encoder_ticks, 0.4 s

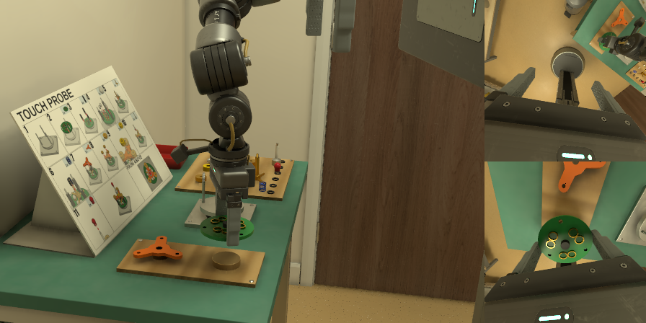R joints 77 12 -113 94 -65 -15 -10, 452 -98 75, 1 1 -100, 3 -100 -1, 95. L joints 128 22 -96 132 -71 31 -156, 366 128 452, 0 0 -100, 0 -100 0, 110. Torso joints 929. Camera 638 967 592, -18 -92 -34, -98 18 3
2927,2184,761,3122,1313,1882,1932,95,3505,2295,951,3555,1245,2401,276,110,929

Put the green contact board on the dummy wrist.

2993,2322,772,3275,1282,1896,2016,85,3505,2292,951,3554,1245,2401,277,110,929
